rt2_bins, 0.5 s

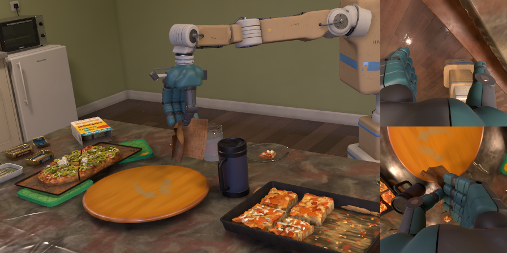R 330 -871 226, 6 -10 -99, -96 -28 -3, 0, tips 0 -9 177, 43 10 182, 14 10 182, -14 10 182, -43 10 182. L 652 241 94, -2 0 -100, 0 -100 0, 156, tips 0 97 180, 43 -93 183, 14 -93 183, -14 -93 183, -43 -93 183. Camera 1952 -1021 728, -95 10 -31, 13 99 -9

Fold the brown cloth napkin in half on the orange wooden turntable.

0 130 127 127 136 116 2 255 128 128 128 128 128 128 128 128 128 128 128 128 128 128 128 128 128 128 128 128 128 0 128 128 128 128 128 128 128 128 128 128 128 128 128 128 128
